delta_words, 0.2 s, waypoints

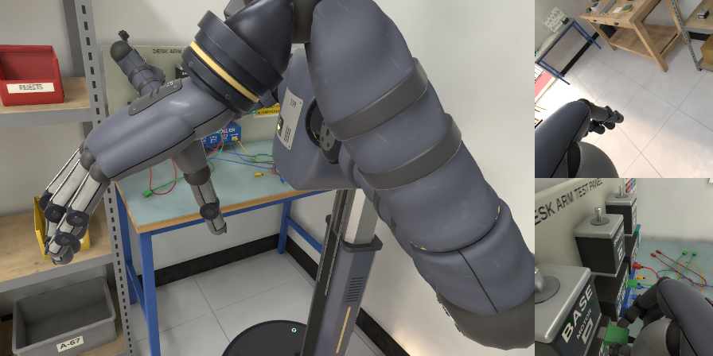R -404 336 1311, -28 78 55, 89 0 45, 6, tips 14 33 124, 15 63 126, 6 45 62, -10 44 55, -22 42 50. L -87 185 248, 0 100 0, 97 0 22, 96, tips 15 12 123, 21 -106 124, 4 -106 125, -13 -107 122, -28 -104 102. Base. Camera 666, 4 46 89, 100 -9 0

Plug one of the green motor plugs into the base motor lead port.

R left 1 up 1 away 1 tipnear 1 cw 1 tipright 1 close 6t503520493i503479493m500500500r499500500l500500500 L right 0 B500500500
